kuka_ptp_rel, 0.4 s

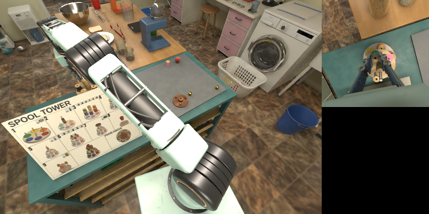R joints -32 63 -11 41 7 66 16, 680 334 150, 18 3 -98, 17 -99 0, 25. Torso joints 430. Base. Head -18 54. Camera -11 113 696, 56 -18 -81, -30 -95 0

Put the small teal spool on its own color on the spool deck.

PTP_REL {A1 0.01, A2 0.72, A3 0.12, A4 0.95, A5 0.02, A6 -1.68, A7 -0.04}
GRIP(16.7)
